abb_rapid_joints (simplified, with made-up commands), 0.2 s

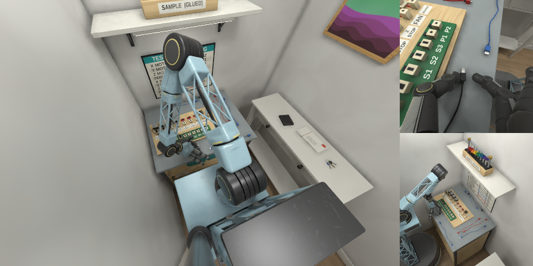R joints -3 57 33 138 -87 69 -74, 417 41 29, 14 -66 -73, -98 -21 0, 26, tips 0 -25 175, 30 124 157, 0 24 178, -30 123 158. Torso joints 612. Base. Camera 4 177 900, 50 -20 -84, -37 -93 0
MoveAbsJ [-2.9,57.4,33.1,138.1,-86.6,68.9,-73.8], v10, fine, tool0;
g_MoveTo 25.6;
Set_thumb [0.0,-25.4,175.4];
Set_index [30.3,124.4,156.8];
Set_middle [0.0,23.5,177.6];
Set_ring [-30.3,123.2,158.4];
Set_torso [612.5];
Set_base [0.0,0.0,0.0];

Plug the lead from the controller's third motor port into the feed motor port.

MoveAbsJ [-3.3,57.7,33.3,137.2,-83.5,69.6,-73.1], v30, fine, tool0;
g_MoveTo 26.4;
Set_thumb [0.0,-25.4,175.3];
Set_index [30.3,124.1,157.3];
Set_middle [0.0,23.6,177.5];
Set_ring [-30.3,125.0,157.2];
Set_base [0.1,0.0,0.0];
